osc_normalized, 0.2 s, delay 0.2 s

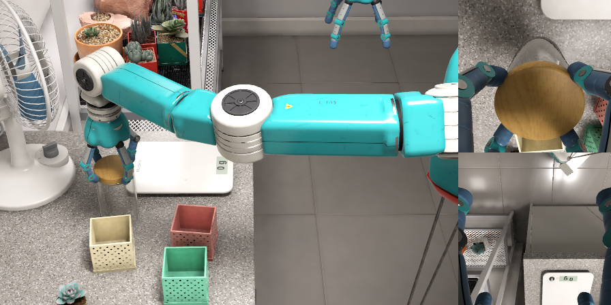R 419 19 276, 0 0 -100, 0 100 0, 126, tips 0 -73 123, 72 0 123, 0 72 123, -72 0 123. L 569 541 133, 2 1 -100, 0 -100 -1, 68, tips 0 45 122, 39 0 123, 0 -36 122, -41 0 123. Camera -391 1145 1029, 57 -54 -61, -70 -72 -2

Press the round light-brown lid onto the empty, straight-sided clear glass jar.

[0.000, 0.000, 0.000, 0.000, 0.000, 0.000, -1.00, 0.000, 0.000, 0.000, 0.000, 0.000, 0.000, 0.000, 0.000, 0.000, 0.000, 0.000, 0.000, -0.001, -0.001, 0.007, 0.000, 0.000, 0.000, -0.16, 0.000, 0.019, 0.000, 0.019, 0.000, -0.004, 0.000, -0.018, -0.004, -0.023, 0.000, -0.005]
